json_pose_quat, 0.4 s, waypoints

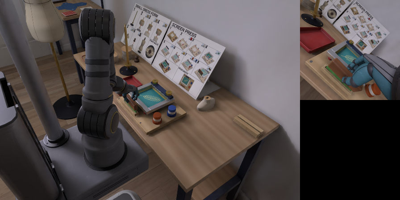R 305 253 79, 2 10 -99, 100 1 2, 14, tips 13 24 105, 18 51 105, 4 51 105. Base. Camera -81 -477 762, 43 63 -64, 82 -57 0
{"arm": {"position": [0.305, 0.253, 0.079], "rotation": [0.029, -0.702, -0.710, -0.046], "gripper": 0.014, "thumb": [0.013, 0.024, 0.105], "index": [0.018, 0.051, 0.105], "middle": [0.004, 0.051, 0.105]}, "base": [0.000, 0.000, 0.000]}

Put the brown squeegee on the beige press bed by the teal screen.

{"arm": {"position": [0.305, 0.258, 0.068], "rotation": [0.006, -0.702, -0.712, -0.025], "gripper": 0.000, "thumb": [0.013, 0.031, 0.103], "index": [0.018, 0.048, 0.104], "middle": [0.004, 0.047, 0.103]}}
